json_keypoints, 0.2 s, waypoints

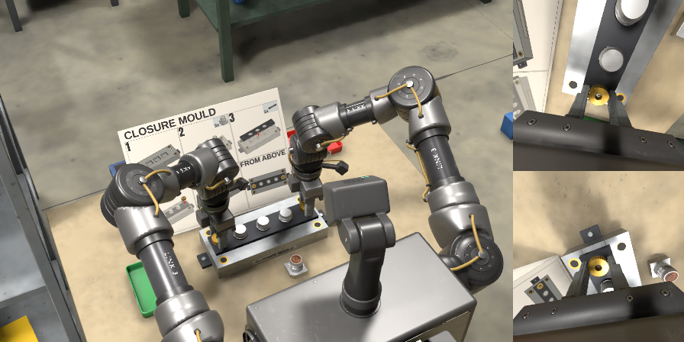R 533 -174 933, 0 0 -100, -98 18 0, 33. L 542 66 933, 0 0 -100, -100 -5 0, 33. Base. Camera -491 430 2299, 63 -29 -72, -44 -90 -3
{"right": {"points": [532.9, -173.6, 1052.9, 559.0, -178.4, 932.9, 507.3, -168.8, 932.8]}, "left": {"points": [541.5, 66.1, 1052.9, 515.1, 64.9, 932.9, 567.9, 67.7, 932.9]}, "base": [0.0, 0.0, 0.000]}

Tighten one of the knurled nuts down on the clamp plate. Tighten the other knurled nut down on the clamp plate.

{"right": {"points": [532.5, -173.8, 1052.3, 540.6, -180.9, 932.3, 524.8, -167.0, 932.2]}, "left": {"points": [541.8, 66.0, 1053.3, 532.5, 71.4, 933.3, 551.2, 61.1, 933.3]}, "base": [0.3, 0.0, 0.000]}
